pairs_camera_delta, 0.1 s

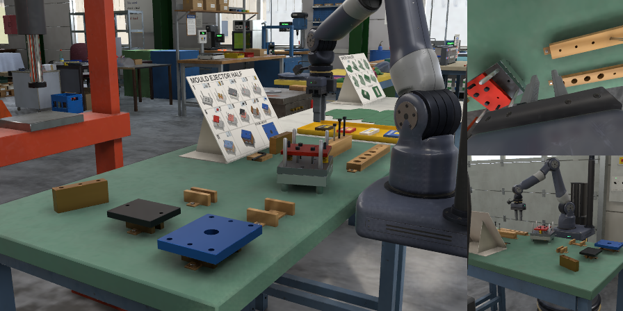R 254 -114 1528, 1 97 23, 48 -20 85, 28. Base. Camera 1252, -1 -97 -23

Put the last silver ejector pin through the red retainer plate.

position x=+22 y=-11 z=+45 rotation rx=+0.5 ry=+1.1 rz=-0.3 | base forward=+0 left=+0 turn_left=+0.0
